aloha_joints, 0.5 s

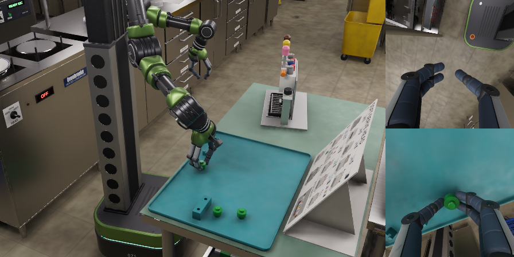R joints 48 14 71 37 -95 74, 422 -511 929, -2 -2 -100, -53 -85 3, 20, tips 0 -17 145, 12 20 147, -12 20 147. L joints 2 -27 109 0 -110 0, 250 226 910, 19 1 -98, -98 -4 -19, 20, tips 0 19 145, 12 -18 147, -12 -18 147. Torso joints 841. Base. Camera 679 -1668 1772, -21 83 -51, 97 24 0
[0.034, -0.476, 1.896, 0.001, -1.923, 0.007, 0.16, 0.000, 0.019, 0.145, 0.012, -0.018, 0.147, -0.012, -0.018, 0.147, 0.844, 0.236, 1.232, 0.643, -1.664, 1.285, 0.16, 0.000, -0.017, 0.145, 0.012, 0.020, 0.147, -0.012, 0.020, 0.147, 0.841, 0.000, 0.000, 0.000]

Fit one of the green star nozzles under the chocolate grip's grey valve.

[0.033, -0.475, 1.896, 0.001, -1.923, 0.008, 0.17, 0.000, 0.019, 0.145, 0.012, -0.018, 0.147, -0.012, -0.018, 0.147, 0.844, 0.220, 1.338, 0.650, -1.735, 1.339, 0.03, 0.000, -0.005, 0.140, 0.012, 0.007, 0.143, -0.012, 0.010, 0.143, 0.841, 0.000, 0.000, 0.000]
